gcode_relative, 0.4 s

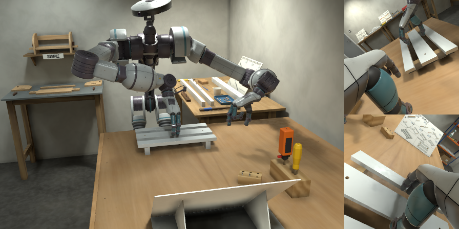R 541 65 878, 0 -1 -100, 100 -2 0, 80, tips 22 7 153, 30 108 155, 6 108 155. L 644 378 920, 1 -13 -99, -13 98 -13, 49, tips 21 -12 153, 21 -108 155, 8 -54 93. Base. Camera 2153 -198 1496, -94 15 -31, 16 99 -3

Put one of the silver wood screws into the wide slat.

T1 G91 G1 X0.0 Y0.1 Z34.9 A0.0 B0.0 C0.5 S80.6
T2 G91 G1 X50.7 Y-15.2 Z16.6 A0.8 B0.6 C9.9 S29.4
T2 M100 (thumb) 3.3 -11.5 -16.0
T2 M100 (index) 3.2 12.2 -19.9
